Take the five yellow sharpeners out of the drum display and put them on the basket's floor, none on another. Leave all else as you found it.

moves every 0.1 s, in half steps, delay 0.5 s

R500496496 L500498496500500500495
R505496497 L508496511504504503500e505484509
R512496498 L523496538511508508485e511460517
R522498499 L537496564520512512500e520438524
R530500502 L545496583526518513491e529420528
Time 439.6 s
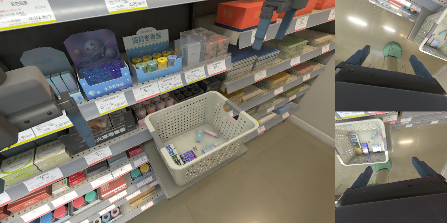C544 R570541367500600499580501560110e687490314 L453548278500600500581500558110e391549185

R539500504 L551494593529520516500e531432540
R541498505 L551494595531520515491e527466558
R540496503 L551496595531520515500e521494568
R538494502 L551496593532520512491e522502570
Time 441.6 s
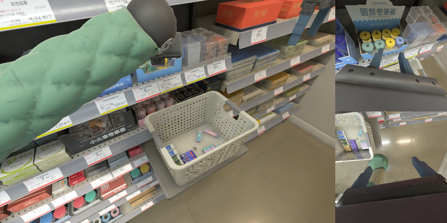C544 R597541371500600499580501560110e707506310 L491547369503557582600500496043e409541229

L500498496
L500498496500500500500
L501498497
hold
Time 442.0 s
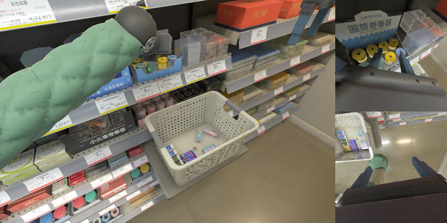C544 R597541372500600499580501560110e707506310 L489550382517553583598500480046e411549234

hold
hold
hold
hold
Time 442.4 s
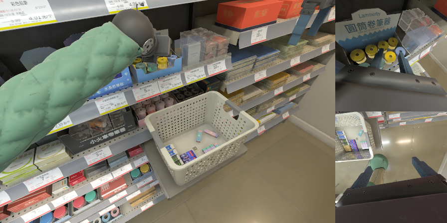C544 R597540371500600499580501560110e707506310 L489550382519552583597500478041e411550234

hold
R499496494 L499496494
R500494491 L499494494
L499494494
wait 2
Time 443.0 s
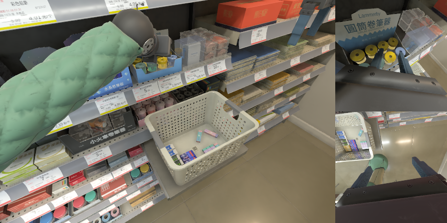C544 R597540371500600499580501560110e707506310 L489550382519552583598500478041e411550234

L501500497500502500500
L504510503500510500500
L506522506500516500500
L507526508500518500500
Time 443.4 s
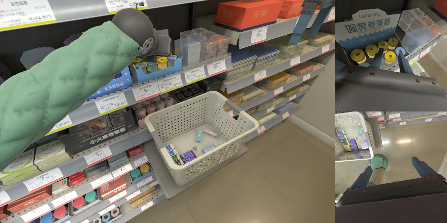C544 R597540371500600499580501560110e707506310 L489550382519552583598500478041e410550234

L506520506500516500500
L503508501
L501500497502504499500
hold
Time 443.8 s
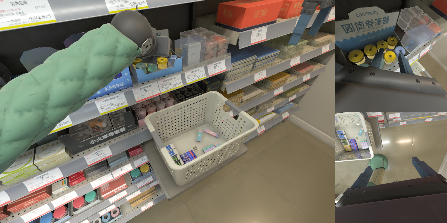C544 R597540371500600499580501560110e707506310 L490552383523553582596500473041e410551234

hold
L500496496500498500497
L498496496500498500496
L498496496500500500497
